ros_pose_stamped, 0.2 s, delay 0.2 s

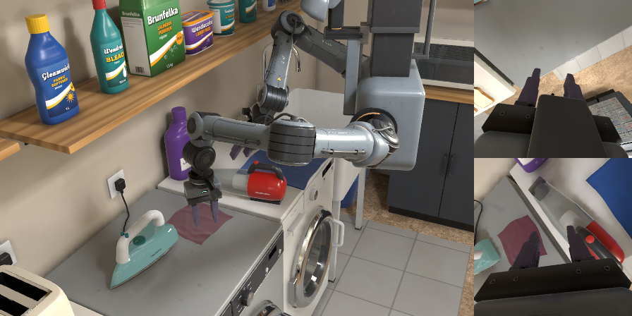R 478 -50 204, 46 -24 -85, -67 -73 -16, 48. L 487 372 225, 0 0 -100, -87 -50 0, 44. Base. Camera 119 1432 1042, 21 -85 -49, -98 -21 -5
right_pose: {position: {x: 0.4777, y: -0.0498, z: 0.2040}, orientation: {x: 0.889, y: -0.370, z: 0.270, w: 0.021}}
right_gripper: {position: 0.0479}
left_pose: {position: {x: 0.4867, y: 0.3721, z: 0.2248}, orientation: {x: -0.866, y: 0.500, z: 0.000, w: 0.001}}
left_gripper: {position: 0.0443}
base: {forward: 0.0000, left: 0.0000, turn_left: 0.000}

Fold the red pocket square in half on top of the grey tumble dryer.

right_pose: {position: {x: 0.4998, y: -0.0325, z: 0.2007}, orientation: {x: 0.842, y: -0.493, z: 0.218, w: 0.019}}
left_pose: {position: {x: 0.5198, y: 0.3298, z: 0.2124}, orientation: {x: -0.787, y: 0.617, z: -0.003, w: -0.001}}
